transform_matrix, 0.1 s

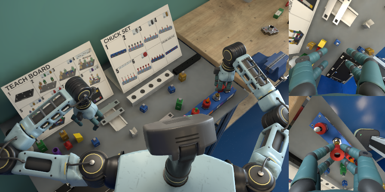R 572 -219 147, 0 0 -100, -100 -4 0, 12, tips 19 -12 131, 19 16 130, -19 15 131, -19 -13 130. L 309 328 190, 0 0 -100, -22 -98 0, 44, tips 18 30 131, 19 -30 131, -19 -31 131, -19 30 131. Base. Camera -194 66 1119, 57 5 -82, 9 -100 0
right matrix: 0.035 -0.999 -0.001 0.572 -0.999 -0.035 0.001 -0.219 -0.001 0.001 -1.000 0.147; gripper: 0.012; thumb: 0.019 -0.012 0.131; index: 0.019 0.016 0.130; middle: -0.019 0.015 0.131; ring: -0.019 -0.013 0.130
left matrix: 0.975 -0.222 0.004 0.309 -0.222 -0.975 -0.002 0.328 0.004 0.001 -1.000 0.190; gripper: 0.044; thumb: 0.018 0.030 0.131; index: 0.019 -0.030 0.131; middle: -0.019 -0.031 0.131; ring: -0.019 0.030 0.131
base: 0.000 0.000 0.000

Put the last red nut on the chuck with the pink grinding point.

right matrix: 0.036 -0.999 0.006 0.572 -0.999 -0.036 0.001 -0.220 -0.001 -0.006 -1.000 0.125; gripper: 0.000; thumb: 0.018 -0.005 0.128; index: 0.021 0.005 0.126; middle: -0.017 0.003 0.126; ring: -0.017 -0.002 0.125
left thumb: 0.019 0.031 0.131
